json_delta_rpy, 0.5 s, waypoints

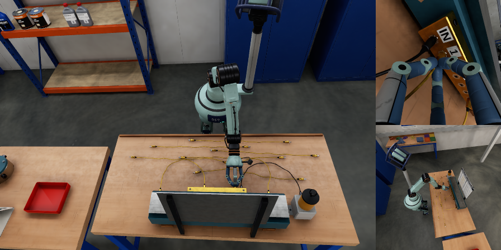R 615 77 65, 88 -1 -47, 23 -87 44, 2, tips 0 -10 145, 7 4 145, -9 2 145. Base. Camera 1204 -18 1310, -62 -11 -78, -6 99 -10

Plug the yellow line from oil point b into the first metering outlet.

{"arm": {"position": {"x": -3.1, "y": 0.7, "z": -1.2}, "rotation": {"roll": 0.0, "pitch": -0.1, "yaw": 0.0}, "grip": 0.00, "thumb": {"thumb_x": 0.0, "thumb_y": 3.8, "thumb_z": -1.7}, "index": {"index_x": -3.9, "index_y": -1.5, "index_z": -1.7}, "middle": {"middle_x": 6.3, "middle_y": -1.3, "middle_z": -2.5}}, "base": {"forward": 0.1, "left": 0.0, "turn_left": 0.0}}
